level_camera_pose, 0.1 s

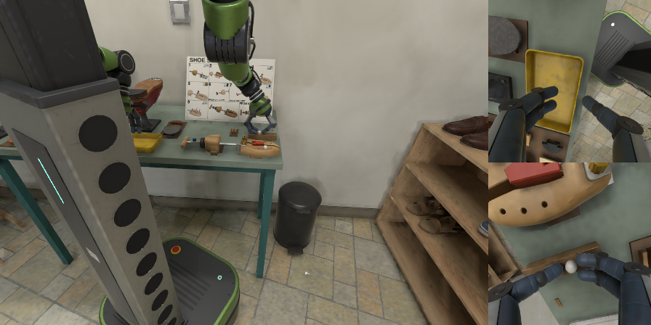R 75 441 878, 4 100 -2, -95 4 32, 18, tips 0 -18 129, 12 17 131, -12 17 130. L -394 388 750, 1 98 17, 0 17 -98, 36, tips 0 27 145, 12 -25 146, -12 -26 146. Base. Camera 1265, 1 56 83, 100 -2 0
R519610470504600498405504532018t500500500i500500500m500500500 L402597438501598517500517402036t500500500i500500500m500500500 B500500500

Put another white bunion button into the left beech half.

R519610470503600498405504532018i500499500m500498500
